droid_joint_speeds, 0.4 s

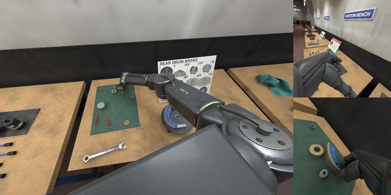R joints 68 6 -99 39 52 -39 54, 687 -67 32, 0 0 -100, 100 3 0, 1, tips 12 32 104, 19 46 105, 5 46 105, -9 35 47, -18 35 42. L joints 57 137 -41 140 83 -38 109, 366 412 471, 65 -36 -67, -51 -86 -3, 81, tips 13 10 103, 18 -89 104, 3 -89 105, -11 -90 102, -24 -88 86. Torso joints 785. Base. Head -23 54. Camera 119 -26 645, 53 -23 -81, -39 -92 0

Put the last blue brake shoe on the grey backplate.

[0.23, 0.27, -0.07, 0.57, -0.01, -0.23, 0.20, 1.00, 0.000, 0.000, 0.000, 0.000, 0.000, 0.000, 0.000, 0.000, 0.000, 0.000, 0.000, 0.000, 0.000, 0.000, 0.000, 0.01, 0.01, -0.01, 0.00, 0.00, 0.01, -0.01, 0.00, 0.000, 0.000, 0.000, 0.000, 0.000, 0.000, 0.000, 0.000, 0.000, 0.000, 0.000, 0.000, 0.000, 0.000, 0.000, 0.001, 0.000, 0.000, 0.000, 0.00, 0.00]
